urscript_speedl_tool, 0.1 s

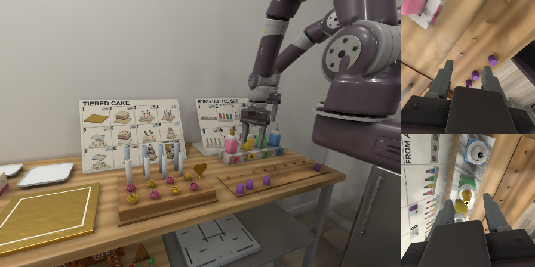R 329 183 898, 1 100 0, 76 0 -65, 53. L 204 229 669, 0 100 1, 80 1 -60, 52. Base. Camera 376, 1 29 96, 100 -3 0

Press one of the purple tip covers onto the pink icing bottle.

speedl(in_tool([-0.027, -0.018, 0.076, 0.00, -0.02, -0.17]), a=5) # right
rq_move(111) # right
speedl(in_tool([-0.148, 0.058, 0.042, 0.01, -0.03, -0.66]), a=5) # left
rq_move(113) # left
set_base([0.000, 0.000, 0.00])
